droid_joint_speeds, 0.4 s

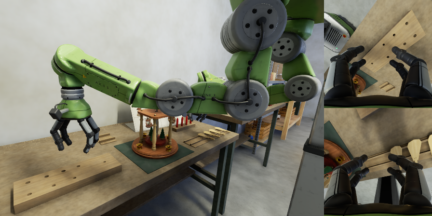R joints 1 -28 84 56 134 141 -121, 468 -171 884, 4 14 -99, -37 -92 -14, 46, tips 18 -31 146, 18 31 146, -18 31 146, -18 -31 146. L joints 41 -1 77 35 122 145 -57, 431 504 920, 0 -1 -100, 74 67 0, 63, tips 19 39 146, 18 -39 147, -18 -39 147, -18 38 146. Torso joints 683. Base. Camera -91 635 1160, 71 -67 -22, -68 -74 5

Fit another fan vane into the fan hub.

[0.12, -0.10, -0.15, -0.09, 0.04, -0.41, -0.67, 0.63, 0.000, 0.000, 0.000, 0.000, 0.000, 0.000, 0.000, 0.000, 0.000, 0.000, 0.000, 0.000, 0.00, 0.00, 0.00, 0.00, 0.00, 0.00, 0.00, 0.51, 0.000, 0.000, 0.000, 0.000, 0.000, 0.000, 0.000, 0.000, 0.000, 0.000, 0.000, 0.000, 0.000, 0.000, 0.000, 0.000]
